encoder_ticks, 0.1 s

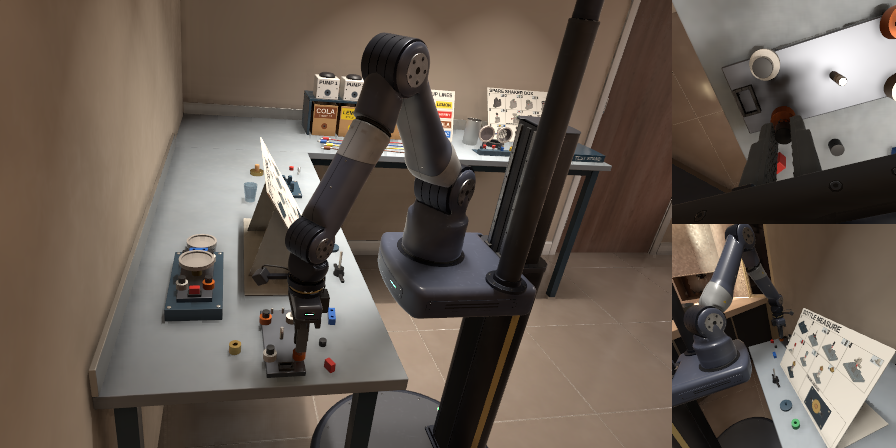R joints -34 47 98 0 34 33, 405 229 49, 0 0 -100, 0 -100 0, 15. Torso joints 593. Base. Camera 554 989 676, -22 -88 -43, -98 19 11
1667,2587,3166,2048,2438,2426,15,593,0,0,2048

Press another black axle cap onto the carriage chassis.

1667,2592,3165,2048,2434,2427,0,593,0,0,2048
